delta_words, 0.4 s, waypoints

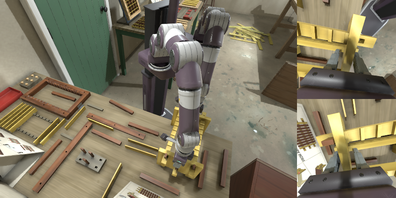R 149 713 257, 0 100 1, 38 -1 93, 44. L 246 712 495, 0 100 -1, 38 0 93, 44. Base. Camera 845, 1 75 66, 100 -2 0

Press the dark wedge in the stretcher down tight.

R up 12 L right 1 up 14 away 1
